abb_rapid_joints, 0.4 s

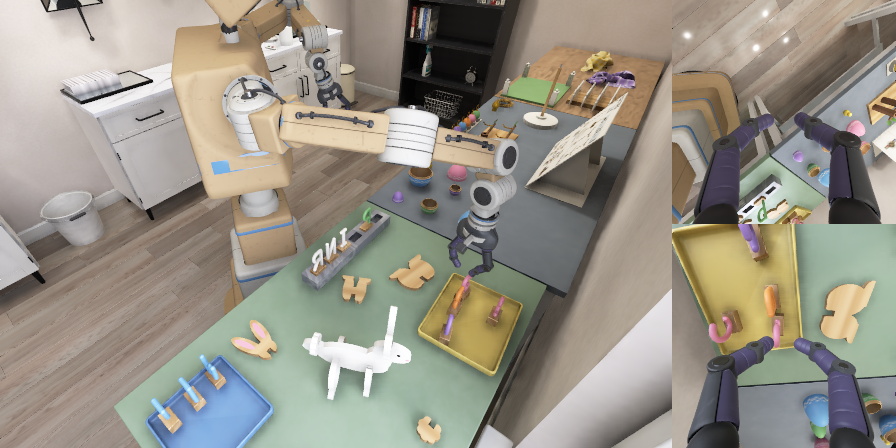R joints 98 43 -128 59 -64 22 -7, 448 -484 889, -1 1 -100, -44 90 1, 23, tips 0 -20 146, 0 20 147. L joints 106 42 -111 134 -73 -19 -1, 369 260 959, 35 -1 -94, 94 1 35, 23, tips 0 20 146, 0 -20 147. Torso joints 538. Base. Camera -12 -940 1547, 21 72 -66, 95 -30 -2
T_ROB_R: MoveAbsJ [98.1,43.4,-127.5,58.7,-64.0,21.7,-7.5], vmax, fine, tool0;
T_ROB_R: g_MoveTo 23.0;
T_ROB_R: Set_thumb [0.0,-20.0,146.1];
T_ROB_R: Set_index [0.0,19.6,146.8];
T_ROB_L: MoveAbsJ [106.4,42.2,-111.5,133.5,-73.1,-19.4,-0.7], vmax, fine, tool0;
T_ROB_L: g_MoveTo 23.3;
T_ROB_L: Set_thumb [0.0,20.3,146.3];
T_ROB_L: Set_index [0.0,-19.5,146.9];
Set_torso [537.6];
Set_base [0.0,0.0,0.0];

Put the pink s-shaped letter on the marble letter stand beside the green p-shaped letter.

T_ROB_R: MoveAbsJ [94.6,41.9,-125.0,52.4,-64.9,21.5,-11.4], vmax, fine, tool0;
T_ROB_R: g_MoveTo 22.9;
T_ROB_R: Set_thumb [0.0,-20.6,146.0];
T_ROB_R: Set_index [0.0,19.5,146.8];
T_ROB_L: MoveAbsJ [107.1,42.2,-111.2,133.8,-73.4,-18.7,-0.4], vmax, fine, tool0;
T_ROB_L: Set_thumb [0.0,20.7,146.3];
T_ROB_L: Set_index [0.0,-19.9,146.9];
Set_torso [534.3];
Set_base [0.1,0.0,0.0];
